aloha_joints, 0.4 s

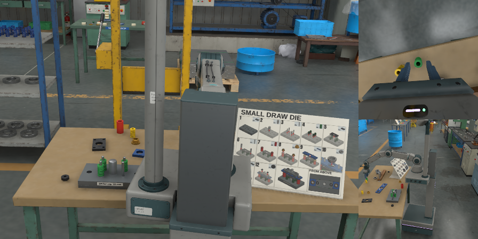R joints -7 73 2 48 -4 49 7, 787 89 68, 17 0 -99, 3 -100 0, 43. Torso joints 615. Base. Camera -1068 -55 809, 92 13 -37, 15 -99 3
[-0.114, 1.282, 0.033, 0.834, -0.062, 0.853, 0.128, 0.39, 0.615, 0.000, 0.000, 0.000]

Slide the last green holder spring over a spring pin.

[-0.117, 1.341, 0.031, 0.795, -0.063, 0.833, 0.130, 0.39, 0.615, 0.000, 0.000, 0.000]
